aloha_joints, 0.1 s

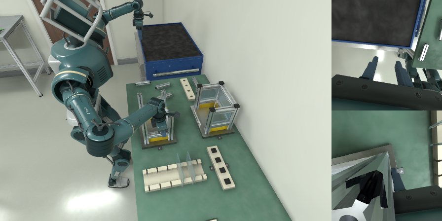R joints 100 64 -113 118 -100 70 49, 418 -275 81, 14 1 -99, 12 -99 0, 25. L joints 85 95 -62 113 99 -111 18, 312 467 260, 1 2 -100, -2 -100 -2, 43. Torso joints 433. Base. Camera 382 -852 857, 6 69 -73, 100 -8 0
[1.476, 1.658, -1.077, 1.967, 1.722, -1.934, 0.321, 0.39, 1.737, 1.114, -1.979, 2.060, -1.739, 1.217, 0.857, 0.22, 0.433, 0.000, 0.000, 0.000]

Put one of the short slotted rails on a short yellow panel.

[1.476, 1.657, -1.076, 1.967, 1.722, -1.934, 0.321, 0.39, 1.737, 1.114, -1.979, 2.060, -1.739, 1.217, 0.856, 0.39, 0.433, 0.000, 0.000, 0.000]
